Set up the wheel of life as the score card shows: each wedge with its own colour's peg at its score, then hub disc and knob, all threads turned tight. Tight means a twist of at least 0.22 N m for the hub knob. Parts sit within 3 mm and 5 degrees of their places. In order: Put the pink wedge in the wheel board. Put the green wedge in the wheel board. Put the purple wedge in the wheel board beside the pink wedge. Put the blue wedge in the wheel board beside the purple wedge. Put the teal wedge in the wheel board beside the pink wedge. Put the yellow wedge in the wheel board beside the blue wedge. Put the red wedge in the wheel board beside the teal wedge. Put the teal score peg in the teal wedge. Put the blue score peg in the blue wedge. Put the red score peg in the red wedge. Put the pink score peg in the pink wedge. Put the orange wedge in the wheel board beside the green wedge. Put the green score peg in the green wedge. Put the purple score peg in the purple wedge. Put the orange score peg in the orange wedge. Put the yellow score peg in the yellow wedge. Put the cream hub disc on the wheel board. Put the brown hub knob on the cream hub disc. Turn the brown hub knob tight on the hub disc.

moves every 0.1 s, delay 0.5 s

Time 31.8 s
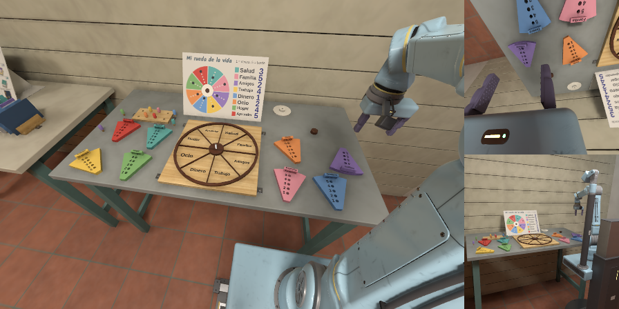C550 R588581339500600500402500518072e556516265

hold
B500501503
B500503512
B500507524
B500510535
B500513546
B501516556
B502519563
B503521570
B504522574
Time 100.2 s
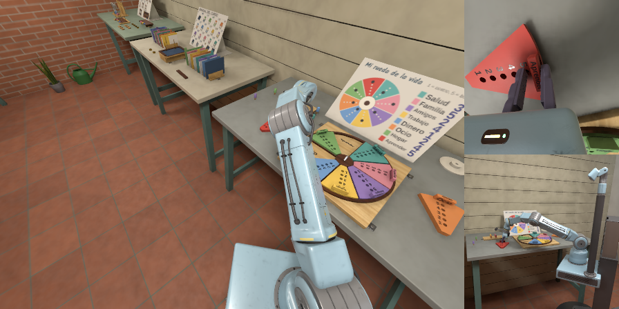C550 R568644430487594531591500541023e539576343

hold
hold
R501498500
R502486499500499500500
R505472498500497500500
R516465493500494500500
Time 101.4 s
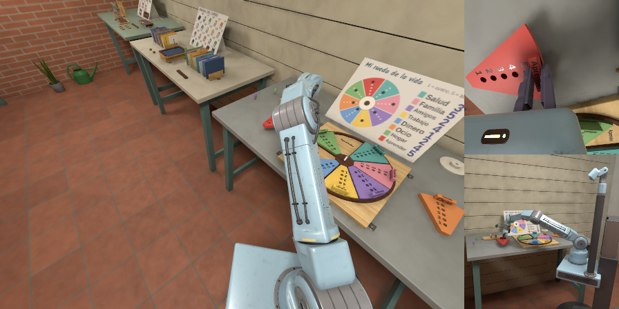C550 R571634428485594530589499545011e543572341

R548500478500487500500
R547500479499487500500
R547501479499488500500
R546501479500489500500
R546502478500489500500
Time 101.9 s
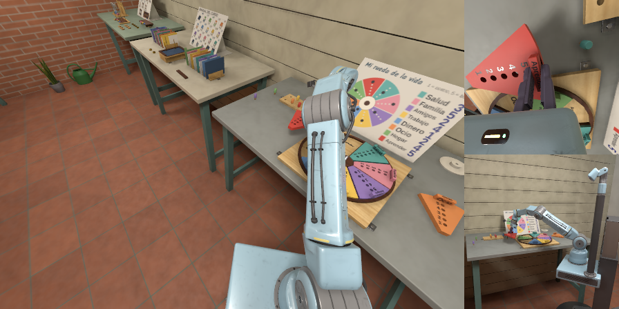C550 R594626418479594527578499562011e560565337

R544507479500490500500
R538512482500493500500
R524517488500495500500
R512519494500497500500
R504513498
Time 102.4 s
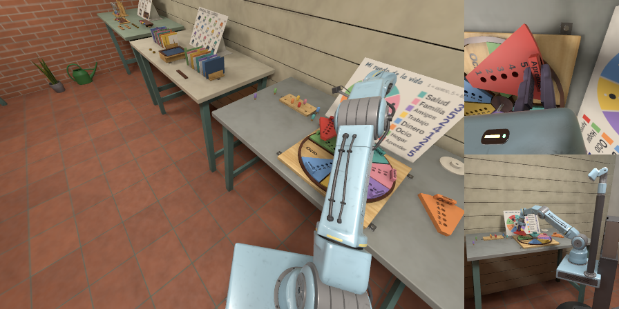C550 R620626406474594521561499579011e580568334

hold
hold
hold
R500501501499499501500
R500502501
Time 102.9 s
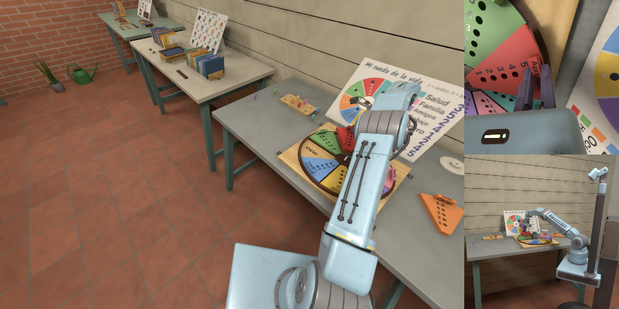C550 R636633398471594518551499586011e594575331

R500505501
R499505500
R499505500
R499504499
R500505499
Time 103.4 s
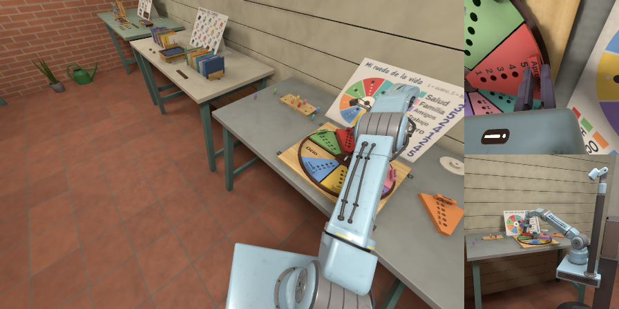C550 R637635398471594517550500587011e594576332

R500505500
R500506500
R500507500
hold
hold
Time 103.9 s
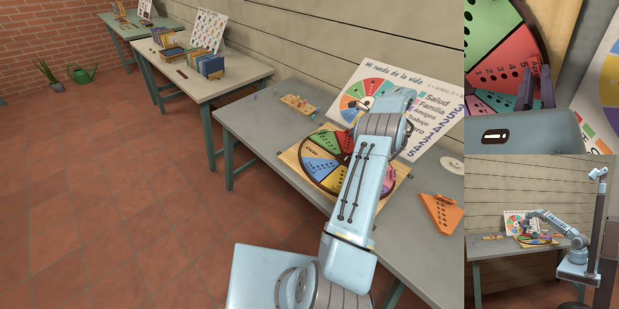C550 R636637398470594517550500587011e594577332

R501502500
R501496500
R500491500
R500489500
R500494500
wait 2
